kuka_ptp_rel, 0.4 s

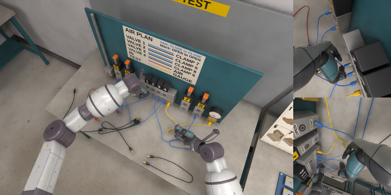R joints 89 41 -57 92 98 -60 138, 828 -26 943, 21 98 -3, 0 -3 -100, 8, tips 24 38 133, 26 79 136, 9 54 93. L joints 101 34 -60 70 65 -89 131, 953 213 889, 28 -63 -72, 4 -74 67, 8, tips 24 -38 133, 26 -79 135, 8 -54 92. Torso joints 379. Base. Camera 469 -84 1949, 40 25 -88, 49 -87 -3

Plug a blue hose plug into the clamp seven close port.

R: PTP_REL {A1 -0.03, A2 -0.04, A3 0.02, A4 -0.18, A5 0.09, A6 -0.03, A7 -0.15}
R: GRIP(8.7)
L: PTP_REL {A1 -0.59, A2 2.51, A3 0.53, A4 4.31, A5 0.75, A6 -1.24, A7 1.55}
L: GRIP(7.9)
